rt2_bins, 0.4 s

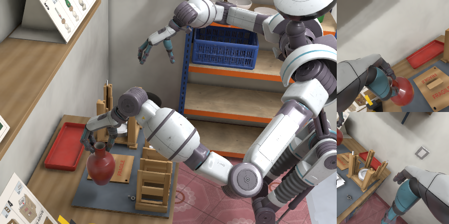R 651 -193 305, 0 0 -100, 98 18 0, 119, tips 21 -14 152, 30 130 154, 6 130 155. L 819 388 241, 0 0 -100, -100 6 0, 27, tips 22 -35 153, 30 -79 154, 6 -85 155. Base. Camera 603 1638 1259, -1 -83 -56, -100 -4 7

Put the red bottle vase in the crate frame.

0 128 128 128 128 128 128 0 128 128 128 128 128 128 128 128 128 125 102 140 129 127 128 229 128 128 128 128 128 128 128 128 128 128 128 128
